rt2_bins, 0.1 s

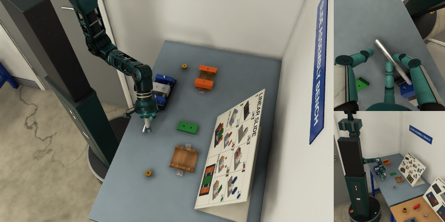R 40 -303 27, 0 -1 -100, 67 74 -1, 34, tips 0 -50 153, 17 10 156, -5 3 151. Base. Camera -325 -876 1128, 34 42 -84, 70 -71 -6

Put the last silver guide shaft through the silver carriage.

0 127 131 129 127 131 128 223 128 128 128 128 128 128 128 128 128 128 128 128
